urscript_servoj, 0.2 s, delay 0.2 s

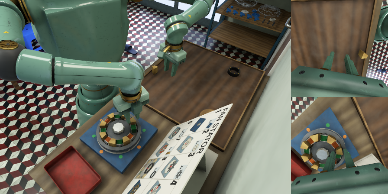R joints 101 7 -107 84 -111 87 47, 482 9 904, 0 0 -100, -5 100 0, 27. L joints 70 69 -74 137 110 -108 21, 337 268 909, 1 -1 -100, -99 -17 0, 34. Torso joints 306. Base. Camera 863 -155 1491, -57 33 -75, 48 88 1
servoj([1.7649, 0.1249, -1.8694, 1.4679, -1.9385, 1.5252, 0.8284]) # right
rq_move(193) # right
servoj([1.2177, 1.2062, -1.2964, 2.3988, 1.9132, -1.8916, 0.3731]) # left
rq_move(177) # left
set_torso([0.306])
set_base([0.000, 0.000, 0.0000])

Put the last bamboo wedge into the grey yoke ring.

servoj([1.7859, 0.1312, -1.8611, 1.4813, -1.9282, 1.5421, 0.8233]) # right
set_base([0.000, 0.000, -0.0003])
